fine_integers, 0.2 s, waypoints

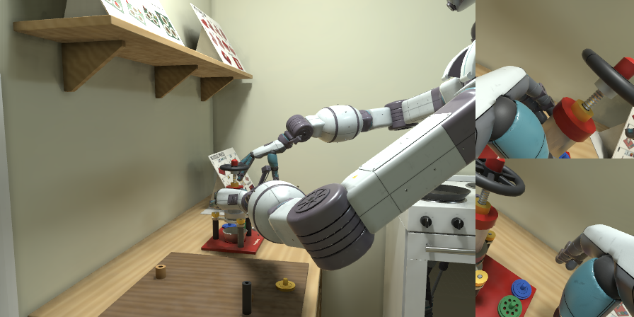R 756 -314 195, 17 4 -98, 96 22 17, 119, tips 21 -14 152, 30 130 154, 6 130 154. L 780 -128 151, 24 -91 -34, -97 -25 -1, 68, tips 21 -14 153, 30 -102 155, 6 -102 155. Base. Camera 281 1089 457, 37 -92 -12, -93 -37 -1
75637,-31419,19519,18882,23633,2072,11900,2134,-1359,15191,2991,12968,15357,579,13019,15446,77968,-12813,15142,16809,-13003,11797,6826,2110,-1359,15343,2951,-10206,15477,598,-10246,15463,0,0,0

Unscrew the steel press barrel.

75649,-31439,19538,18882,23633,2078,11900,2126,-1344,15195,2996,12954,15362,572,13006,15450,78207,-12609,15142,15405,-14104,10820,6796,2095,-1414,15343,2938,-10183,15476,600,-10255,15466,-10,-5,0
